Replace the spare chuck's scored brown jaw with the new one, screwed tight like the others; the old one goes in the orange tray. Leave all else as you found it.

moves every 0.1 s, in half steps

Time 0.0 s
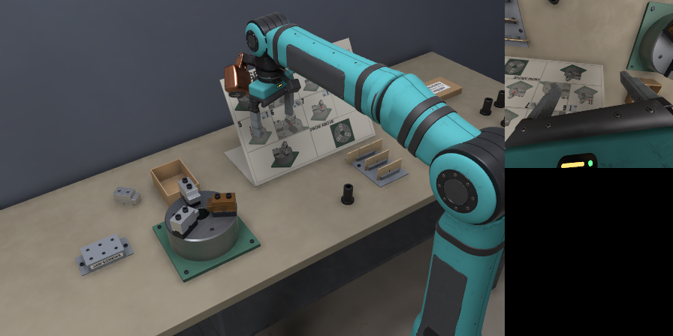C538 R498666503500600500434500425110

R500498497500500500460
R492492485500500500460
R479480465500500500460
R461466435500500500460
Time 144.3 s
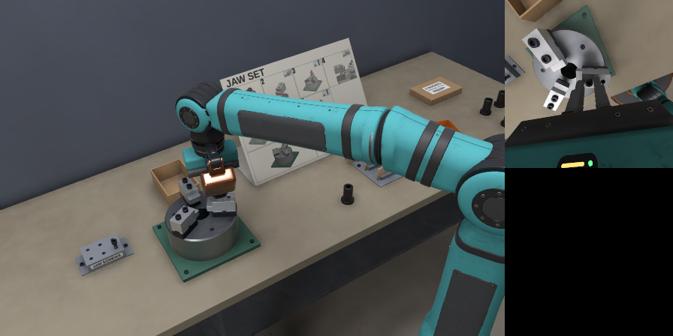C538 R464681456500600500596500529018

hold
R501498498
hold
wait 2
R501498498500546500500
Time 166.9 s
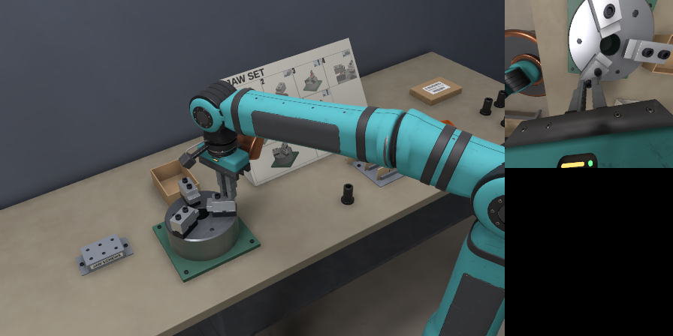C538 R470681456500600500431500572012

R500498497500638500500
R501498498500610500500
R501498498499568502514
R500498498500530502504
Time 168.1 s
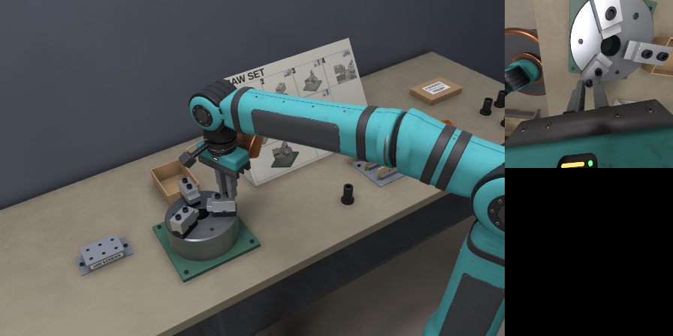C538 R470680456500600500416500555016

R502498499500362500500
R501498497500362500500
R502498500500362500500
R502498500500360500500
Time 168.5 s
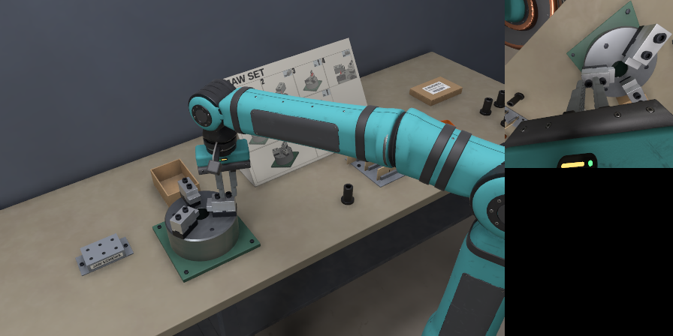C538 R470680456500600500401500487016

R502498500500360502500
R501498498499360502500
R501498496499360502500
R502498499500360500500
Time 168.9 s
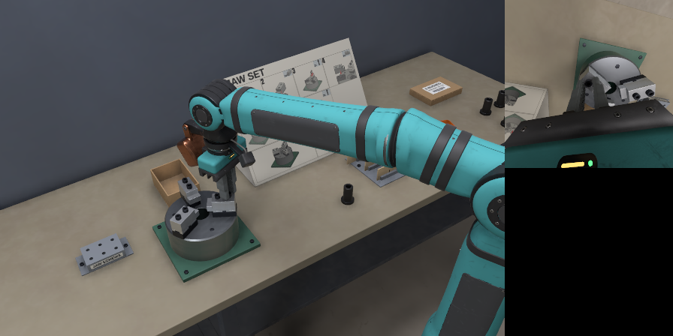C538 R470680456500600500450500413016

R502498499500360500500
R502498499500362500500
R502498500500362500500
R502498498500362500500
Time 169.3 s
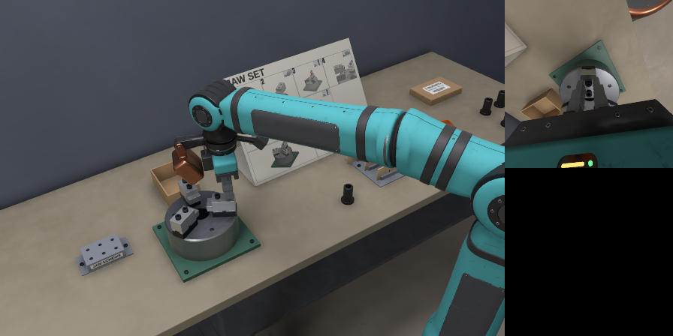C538 R470680456500600500529500404016

R502498499500360500500
R501498498500360500500
R501498498500360500500
R502498499499362498500
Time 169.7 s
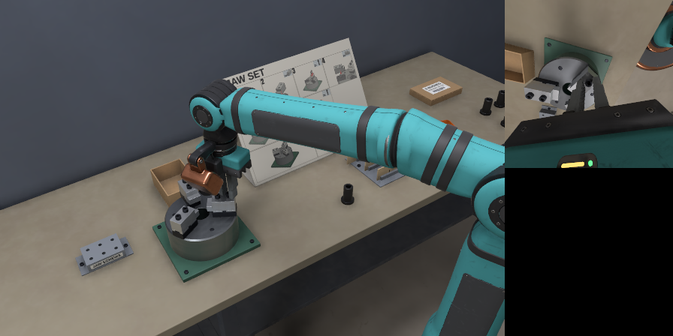C538 R470680456500600501590501456017

R501498497499362498500
R502498499499362498500
R502498500500362500500
R502500498500374500500
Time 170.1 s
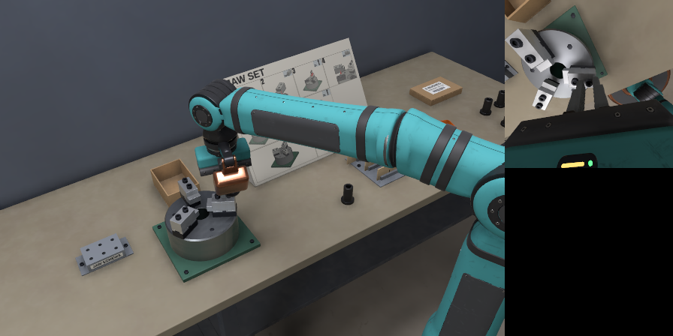C538 R470680456500600500594500534015

R501498498500416500500
R499498497500458500484
R501498498
hold
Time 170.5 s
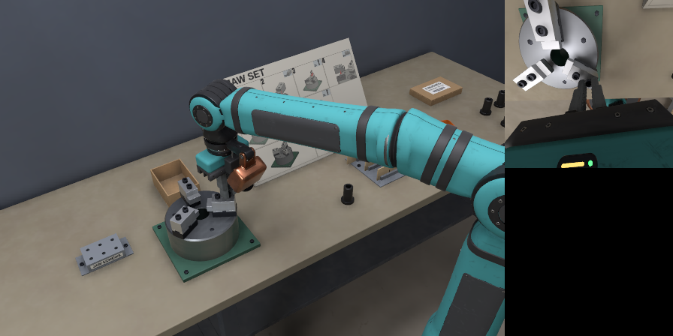C538 R470680456500600500575500566011

hold
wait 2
R501498499500544500500
R501498499500590500500
R501498498500626500500
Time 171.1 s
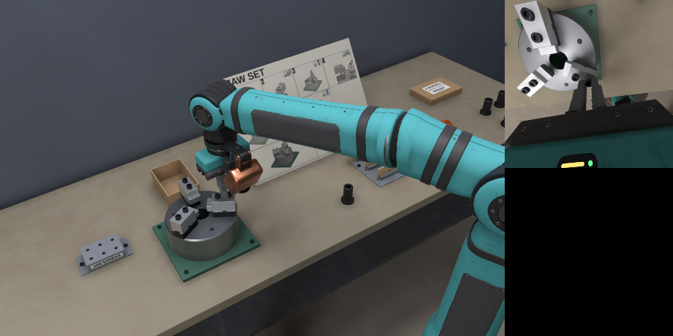C538 R470680456500600500587500549011

R501498498499636502500
R501498498499638502500
R500498498500638502500
R500498498500638500500
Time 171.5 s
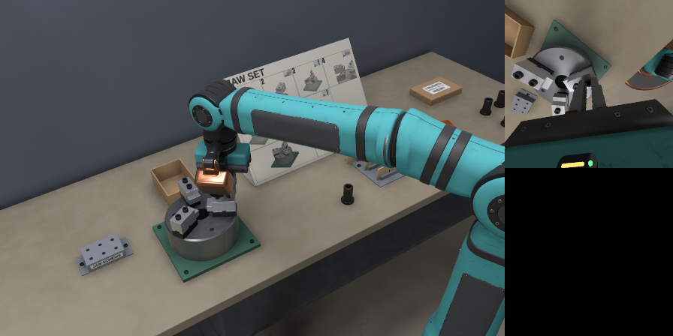C538 R470680456500600500596500472011

R501498498501640502500
R501498497501640502500
R502498499501640502500
R501498498500638500500
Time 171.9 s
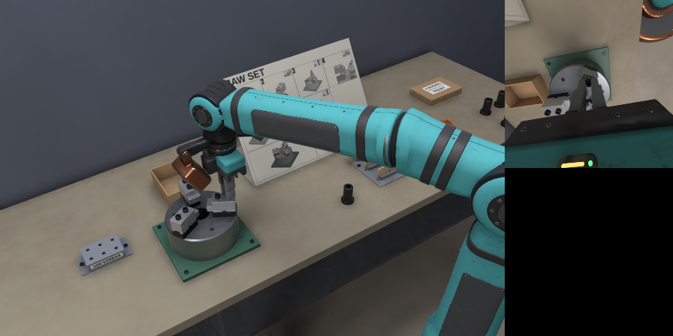C538 R470681456500600500545500411011

R501498498500638500500
R501498498502638501500
R500498498502640502500
R502498498502640502500
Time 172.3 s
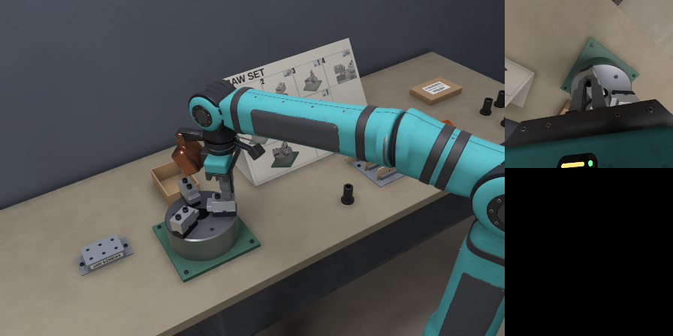C538 R470681456500600500466500406011

R501498497501640502500
R501498497500640500500
R501498499500638500500
R501498498500638500500
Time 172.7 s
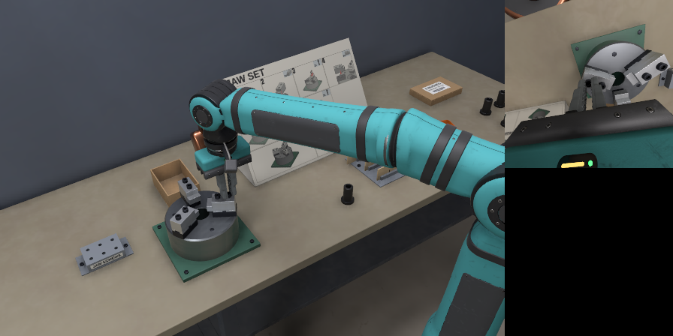C538 R470681456500600500408500460011

R501498498500638500500
R500498498500640500500
R500498498500640500500
R502498498500640500500
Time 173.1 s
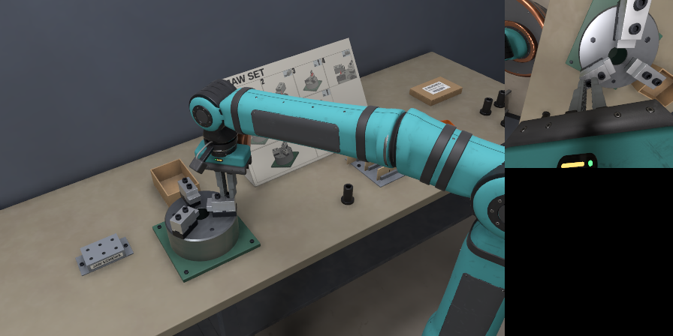C538 R470681456500600500405500530011

R501498497500638500500
R500498497500638500500
R500498497500638500500
R501498498500610500500
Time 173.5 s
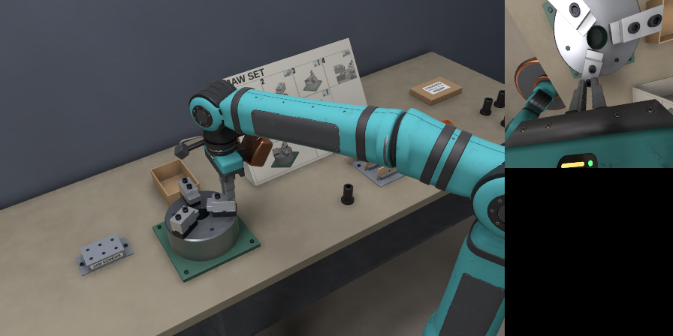C538 R470681456500600500465500594011

R501498498500566500515
R500498498500528500505
hold
R502498498500472500500
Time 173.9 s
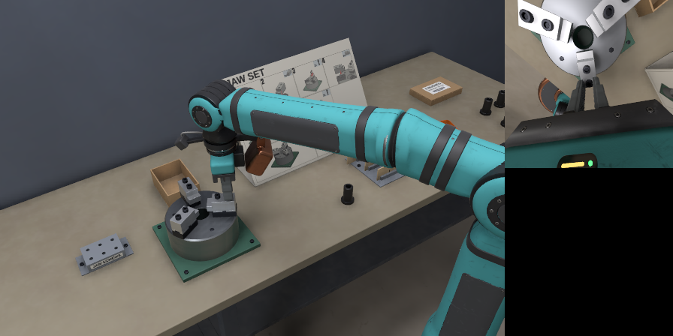C538 R470681456500600500494500600016

R502496498500426500500
R502494498500388500500
R502496500500368500500
R502496501500362500500
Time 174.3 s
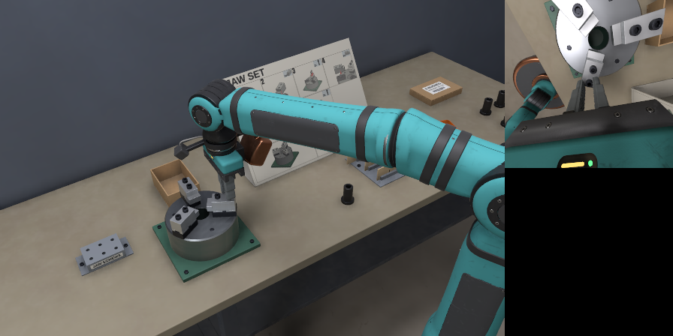C538 R470680456500600500445500583016

R503498499500360500500
R501498499500362500500
R502498499500362500500
R501498497500360500500
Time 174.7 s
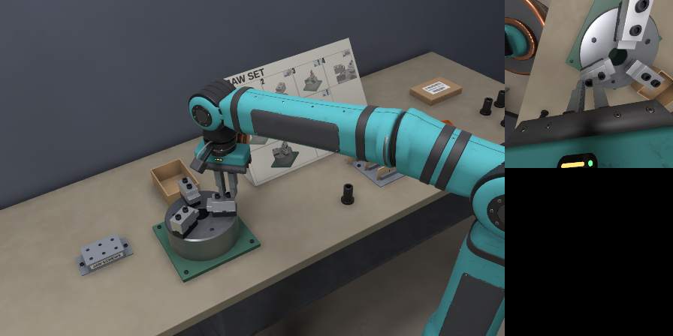C538 R470680456501600500402500517016

R502498498500360500500
R502498498500360500500
R502498499500362502500
R501498498497360501500
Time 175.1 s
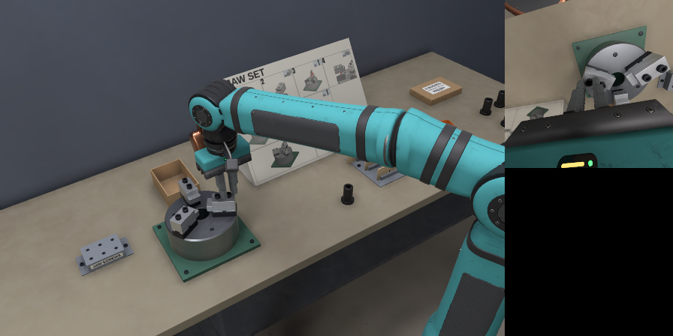C538 R471680456501600501414501448015

R501498498499360502500
R502498499500360500500
R502498499500362500500
R501498497500362500500
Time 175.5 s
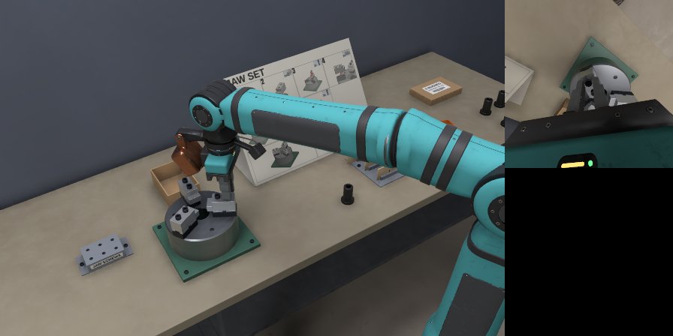C538 R470680456500600500489500401016

R502498500500362500500
R502498500500360500500
R502498499500360500500
R501498498500360500500
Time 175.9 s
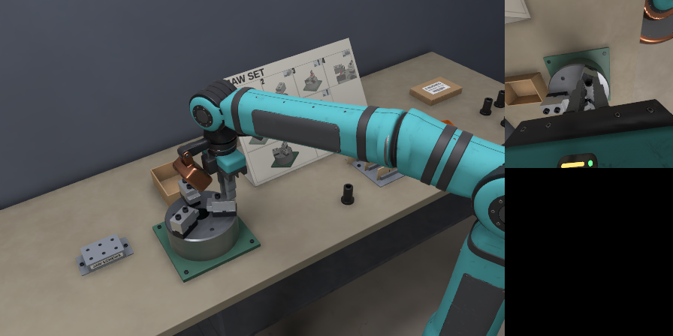C538 R470680456500600500565500424016

R501498498498362499500
R502496499499362498500
R500498496499360498500
R500498492500360500500
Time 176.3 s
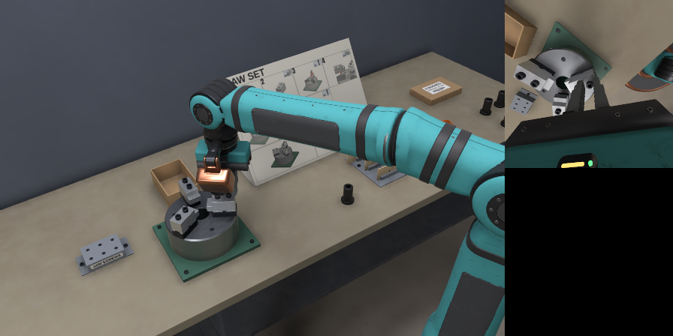C538 R470680457500600500600500494016

R502500494500360500500
R502498500498376500500
R501500498498416499500
hold
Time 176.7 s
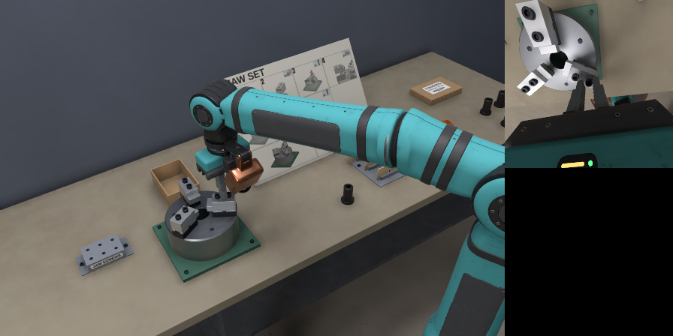C538 R470680456500600500579500562016

R501502498500486500500
R503500500500496500484
hold
hold
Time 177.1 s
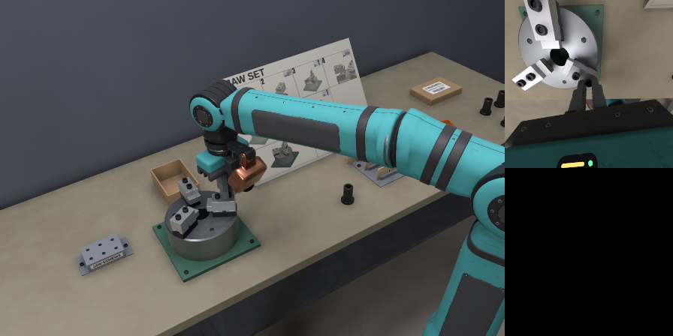C538 R471681456500600500574500567011

hold
hold
hold
R501498499500546500500
R501498499500592500500
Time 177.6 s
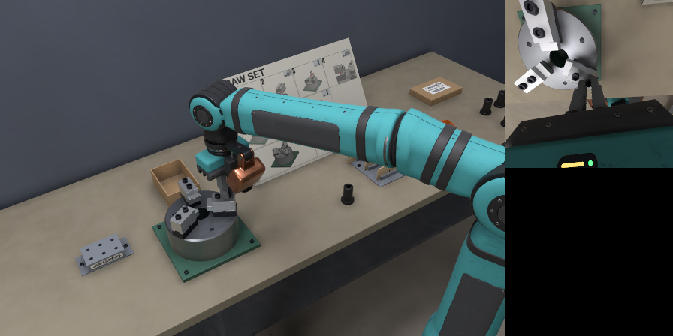C538 R471681456500600500582500557011

R501498498500626500500
R501498498500636500500
R501498498500638500500
R500498498500638500500
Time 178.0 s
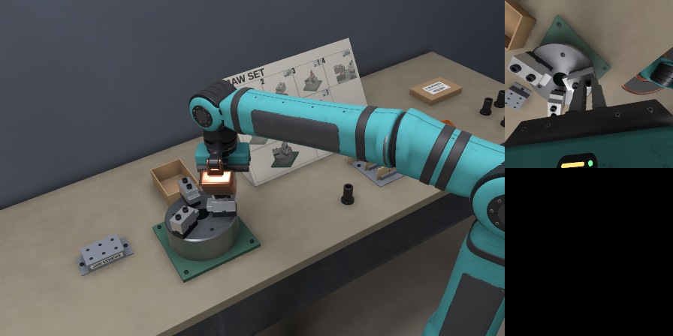C538 R470681456500600500598500482011

R500498500500638500500
R502498499501640502500
R502498499501640502500
R502498499501640502500
